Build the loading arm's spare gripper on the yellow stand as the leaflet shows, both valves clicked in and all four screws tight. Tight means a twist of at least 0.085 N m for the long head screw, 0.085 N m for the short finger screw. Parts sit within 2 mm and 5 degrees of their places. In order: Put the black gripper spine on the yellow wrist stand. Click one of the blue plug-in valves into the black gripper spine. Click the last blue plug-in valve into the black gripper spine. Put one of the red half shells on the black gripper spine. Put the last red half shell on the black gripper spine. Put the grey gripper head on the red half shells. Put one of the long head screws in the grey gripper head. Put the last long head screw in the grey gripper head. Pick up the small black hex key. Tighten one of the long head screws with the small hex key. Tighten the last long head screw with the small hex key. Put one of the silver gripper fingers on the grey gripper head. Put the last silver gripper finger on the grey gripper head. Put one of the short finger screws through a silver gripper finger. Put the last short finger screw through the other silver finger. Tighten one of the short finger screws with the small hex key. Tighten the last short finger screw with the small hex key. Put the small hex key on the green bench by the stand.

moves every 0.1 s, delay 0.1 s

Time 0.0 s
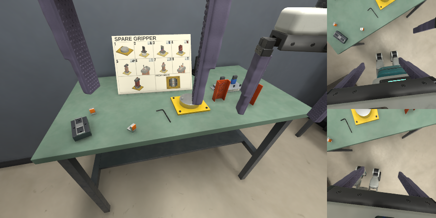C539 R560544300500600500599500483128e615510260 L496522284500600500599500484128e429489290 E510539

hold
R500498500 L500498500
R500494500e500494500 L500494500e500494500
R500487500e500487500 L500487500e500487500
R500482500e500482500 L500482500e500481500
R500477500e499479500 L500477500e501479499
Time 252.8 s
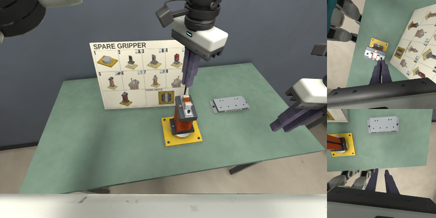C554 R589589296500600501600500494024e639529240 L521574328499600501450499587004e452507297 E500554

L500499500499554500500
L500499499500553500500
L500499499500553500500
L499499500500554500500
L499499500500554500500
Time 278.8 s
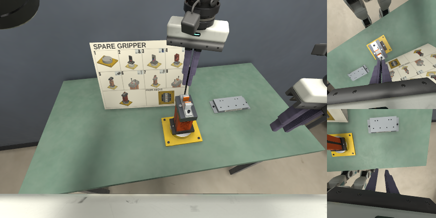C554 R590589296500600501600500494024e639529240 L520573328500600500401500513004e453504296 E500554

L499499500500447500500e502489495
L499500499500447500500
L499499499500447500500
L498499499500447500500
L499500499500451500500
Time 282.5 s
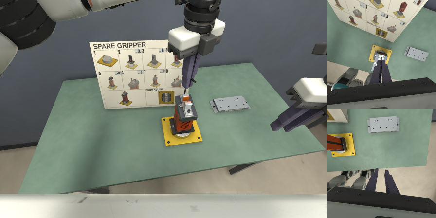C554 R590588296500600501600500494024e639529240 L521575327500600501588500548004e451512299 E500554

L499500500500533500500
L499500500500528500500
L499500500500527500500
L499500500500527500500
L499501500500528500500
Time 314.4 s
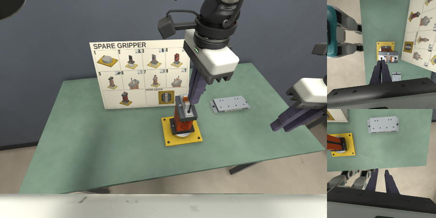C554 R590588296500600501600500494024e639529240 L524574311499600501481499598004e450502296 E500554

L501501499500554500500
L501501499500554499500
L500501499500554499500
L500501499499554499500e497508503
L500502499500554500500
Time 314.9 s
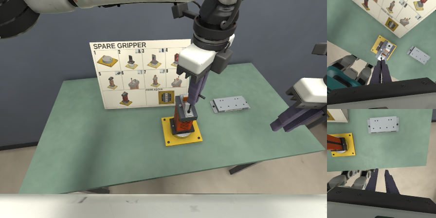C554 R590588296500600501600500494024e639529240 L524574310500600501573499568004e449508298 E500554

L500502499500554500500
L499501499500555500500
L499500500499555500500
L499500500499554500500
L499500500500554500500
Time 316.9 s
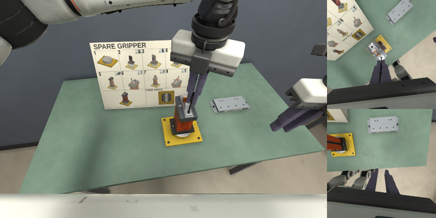C554 R590589296500600501600500494024e639529240 L523574309500600500595500469004e449512299 E500554

L501500500500447499500e499489497
L501499501500447499500
L501499501500447500500
L501500501500448500500
L501500501500448500500
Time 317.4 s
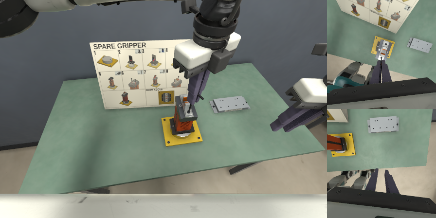C554 R590589296500600501600500494024e639529240 L524573310500600500577500563004e449508298 E500554

L501500501500447500500
L501500501500447499500
L501500501500447499500
L500500501500447500500
L500500501500447500500
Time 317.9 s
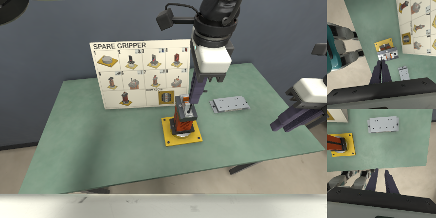C554 R590589296500600501600500494024e639529240 L524573311500600500489500599004e450504296 E500554

L500499501500447500500e502486494
L499499501500448500500
L499499501500448500500
L499500501500447500500
L499501501500447500500
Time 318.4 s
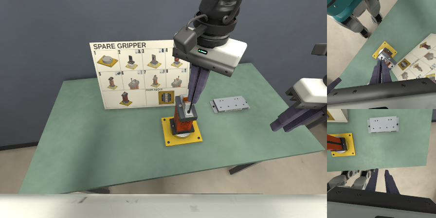C554 R590589296500600501600500494024e639529240 L523573311500600500411500545004e451497294 E500554

L498500500500447500500
L498499500500447500500
L498499500500448500500
L499500500500448500500
L499500499500447500500e507485489
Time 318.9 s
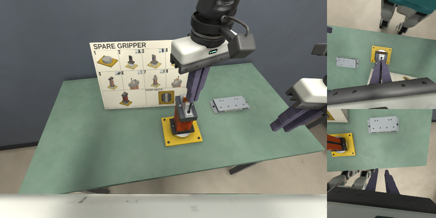C554 R590589296500600501600500494024e639529240 L522573311500600500414500449004e452491290 E500554

L499500498499451500500
L500500499500469500500
hold
hold
hold
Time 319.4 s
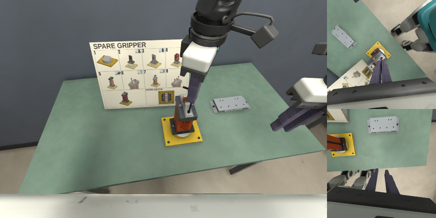C554 R590588296500600501600500494024e639529240 L522573310500600500455500411004e454486286 E500554

L500500500500500500500
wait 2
L499500499
L498501499
hold
L500502500
L500503500
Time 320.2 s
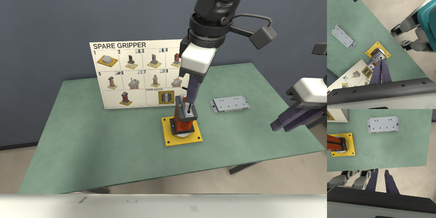C554 R590588296500600501600500494024e639529240 L522574310500600500455500411004e454486286 E500554

L500503500500504500500
L500502501500522500500
L499501501499541501500
L500501502499550501500
L500502502500553500500
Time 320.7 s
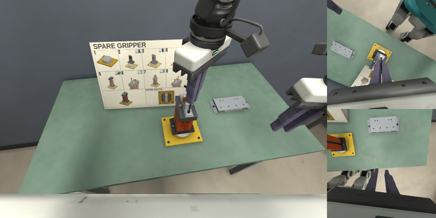C554 R590588296500600501600500494024e639529240 L522574311500600499423500436004e453488288 E500554

L500502501500553500500
L500502501500552500500
L500502500500552500500
L500502500500553500500e498509505
L501502500500553500500
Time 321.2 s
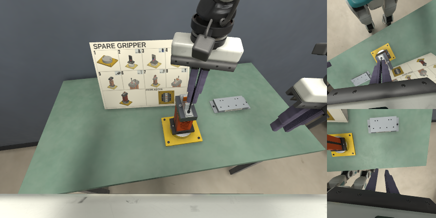C554 R590588296500600501600500494024e639529240 L523574311500600500404500529004e450496293 E500554

L501502499500553500500
L501502499500552500500
L501502499500552500500
L500502498500553500500
L500502498500553500500
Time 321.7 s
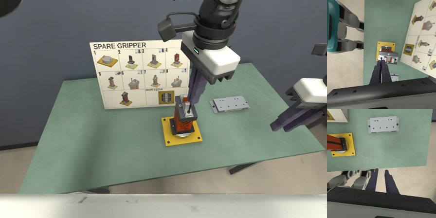C554 R590589296500600501600500494024e639529240 L523574311499600501471499596004e450502296 E500554

L500502498499553500500
L500503498499553500500
L499503498499552500500
L499503498499552500500
L499503499499553500500e499506502
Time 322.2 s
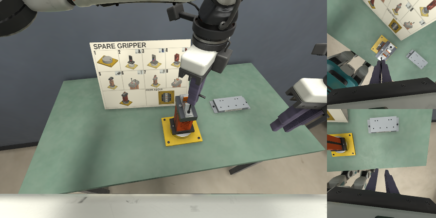C554 R590589296500600501600500494024e639529240 L523574310500600501564499577004e449507298 E500554

L499502499499551501500
L499502498500542501500
L499502499500532500500
L499502499499527500500
L499502499499526500500
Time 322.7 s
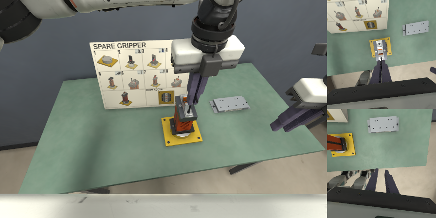C554 R590589296500600501600500494024e639529240 L523574310501600501600499510004e448510299 E500554

L498502499499526501500
L498502499499526501500
L498502499499526501500
L498502499500526500500
L498502499500526500500
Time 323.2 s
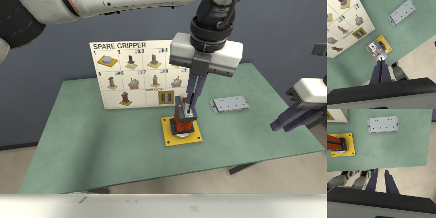C554 R590589296500600501600500494024e639529240 L523575309501600501592499462004e448512299 E500554

L499502499499526501500
L499502499499527502500
L499502499499527501500
L498502500499526501500
L498502500499524501500
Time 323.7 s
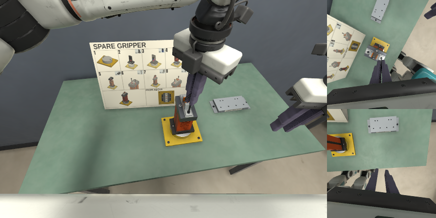C554 R590589296500600501600500494024e639529240 L522575310501600500563500422004e448514300 E500554

L499502500500515501500
hold
hold
L499500500499497500500
L499498500499493500500
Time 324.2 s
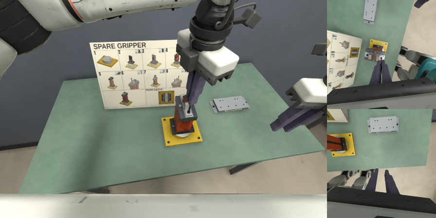C554 R590589296500600501600500494024e639529240 L522575310501600500549500413004e448515300 E500554

L499497500500491501500
L500497499500487501500
L501498499500472500500
L501498500500456500500
L501499500500449500500e500491498
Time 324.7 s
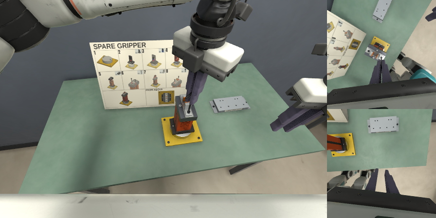C554 R590589296500600501600500494024e639529240 L522573309500600500576500435004e448514300 E500554

L501500499500448499500
L501500499500447499500
L501500501500447500500
L502500501500447500500
L501500500500447500500
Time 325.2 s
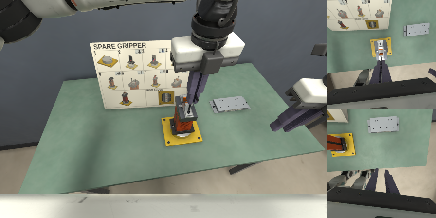C554 R590589296500600501600500494024e639529240 L523574310500600500596500528004e448510299 E500554

L500500500500448500500e501488496
L501500501500448500500
L501499501500447500500
L501499500500447499500
L500500500500447499500
